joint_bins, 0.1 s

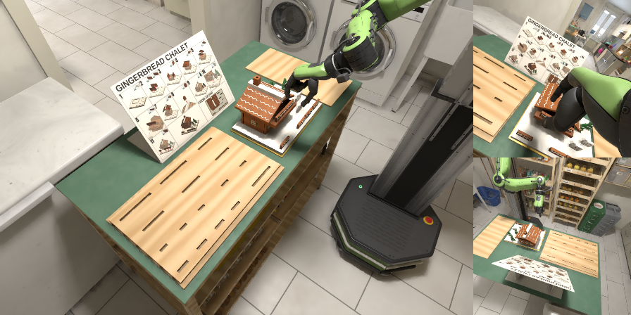R joints -6 45 114 -102 98, 398 -477 232, 15 -12 -98, 3 -99 13, 22, tips 15 21 124, 15 73 126, 6 44 75, -10 40 66. Torso joints 923. Base. Camera 1078 -210 836, -50 -37 -78, -58 81 -1

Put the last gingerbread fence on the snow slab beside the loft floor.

131 125 131 121 121 151 128 121 128 128 134 128 128 128 128 128 128 128 128 128 128 128
